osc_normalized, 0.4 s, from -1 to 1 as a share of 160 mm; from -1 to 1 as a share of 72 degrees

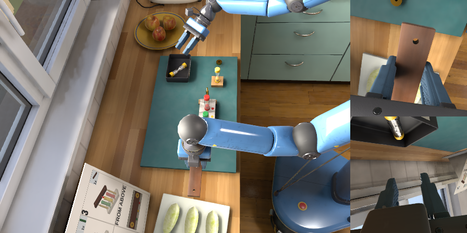R 757 -153 145, 48 69 -54, -82 57 0, 36. L 585 339 163, 0 0 -100, -99 -15 0, 37. Camera 457 696 1066, 23 -48 -85, -96 -26 -11

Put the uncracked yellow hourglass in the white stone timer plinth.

[-0.193, 0.075, 0.023, -0.138, 0.087, 0.045, 0.19, 0.000, 0.000, 0.000, 0.000, 0.000, 0.000, 0.32]
